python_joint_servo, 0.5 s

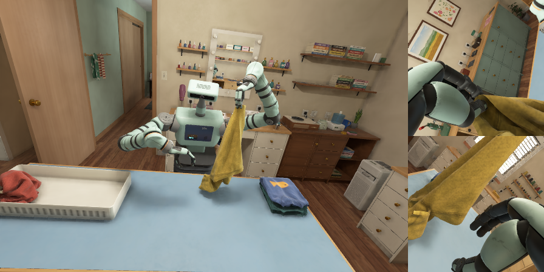R joints 75 54 -30 95 136 -84 -9, 533 -81 1029, 2 35 -94, 6 94 35, 43, tips 13 11 104, 18 67 105, 3 67 105. L joints 123 62 -35 90 131 -122 59, 483 137 1320, 33 -1 -95, -71 65 -25, 0, tips 15 -41 101, 19 -50 106, 4 -44 104. Torso joints 161. Base. Camera 1271 -110 1514, -91 12 -41, 8 99 11
right.servo_j([1.317, 0.935, -0.527, 1.659, 2.375, -1.471, -0.166])
right.gripper.move(0.043)
right.move_thumb(0.013, 0.011, 0.104)
right.move_index(0.018, 0.067, 0.105)
right.move_middle(0.003, 0.067, 0.105)
left.servo_j([2.146, 1.085, -0.604, 1.571, 2.291, -2.131, 1.034])
left.gripper.move(0.000)
left.move_thumb(0.015, -0.041, 0.101)
left.move_index(0.019, -0.050, 0.106)
left.move_middle(0.004, -0.044, 0.104)
torso.move(0.161)
base.move(0.000, 0.000, 0.000)

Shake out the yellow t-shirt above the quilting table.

right.servo_j([1.321, 0.929, -0.518, 1.628, 2.406, -1.494, -0.194])
left.servo_j([2.142, 1.032, -0.553, 1.496, 2.367, -2.174, 0.793])
left.move_thumb(0.018, -0.068, 0.082)
left.move_index(0.016, -0.022, 0.090)
left.move_middle(0.004, -0.034, 0.098)
